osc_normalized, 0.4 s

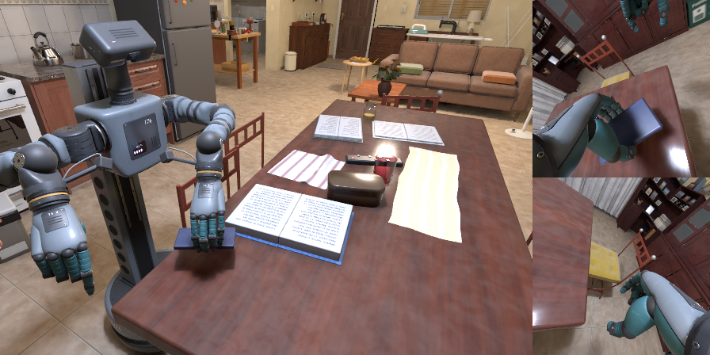R 430 -420 129, 7 -4 -100, 90 -42 8, 39, tips 15 9 125, 15 84 126, 6 44 74, -10 41 66, -22 39 60. L 502 -183 76, 2 -2 -100, -52 86 -2, 65, tips 16 -6 124, 21 -86 125, 4 -86 125, -13 -86 122, -28 -82 109. Camera 906 -600 568, -42 75 -50, 87 50 1

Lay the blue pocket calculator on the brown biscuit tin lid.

[-0.002, 0.001, 0.001, 0.000, 0.000, 0.000, 0.18, 0.000, 0.000, 0.000, 0.000, 0.000, 0.000, 0.000, 0.000, 0.000, 0.000, 0.000, 0.000, 0.000, 0.000, 0.000, 0.025, 0.055, 0.048, 0.000, 0.000, 0.000, -0.04, 0.000, 0.000, 0.000, 0.000, 0.000, 0.000, 0.000, 0.000, 0.000, 0.000, 0.000, 0.000, 0.000, 0.000, 0.000]
